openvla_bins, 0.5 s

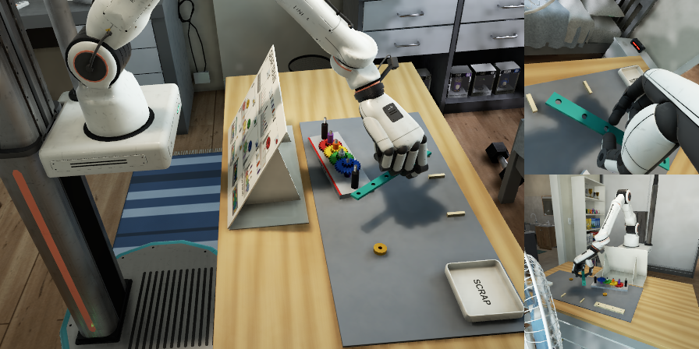R 311 -4 1160, 8 77 63, 58 47 -66, 6, tips 24 45 155, 26 82 157, 9 63 93, -14 60 83, -30 58 75. Base. Camera 842, -7 -78 -63

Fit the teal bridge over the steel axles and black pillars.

112 113 143 134 185 173 0 128 128 128 128 128 128 128 128 128 128 128 128 128 128 128 128 128 128
